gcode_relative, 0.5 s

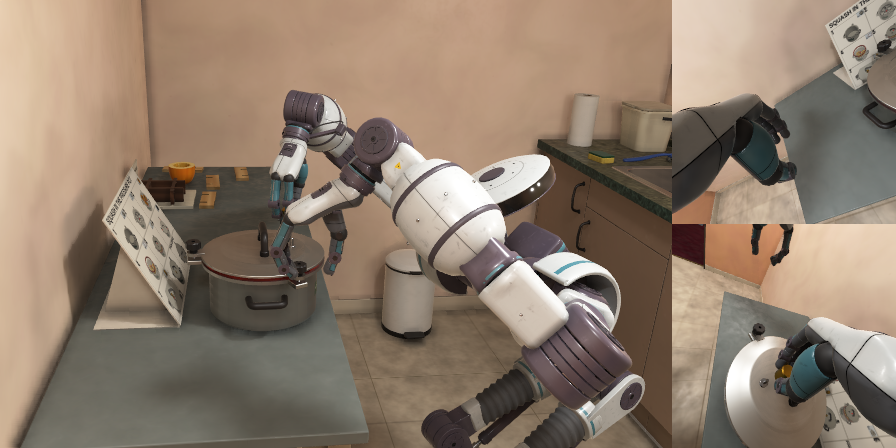R 587 -262 244, 0 -1 -100, 74 67 -1, 17, tips 22 39 153, 34 75 154, 9 78 154. L 698 120 280, 0 0 -100, -97 26 0, 47, tips 22 -24 153, 34 -91 155, 9 -91 154. Base. Camera 1144 1121 762, -41 -84 -34, -90 43 4

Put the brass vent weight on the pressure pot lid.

T1 G91 G1 X-3.0 Y8.3 Z-27.9 A0.1 B0.0 C0.4 S2.3
T2 G91 G1 X0.0 Y0.0 Z0.0 A0.0 B0.0 C0.0 S46.9
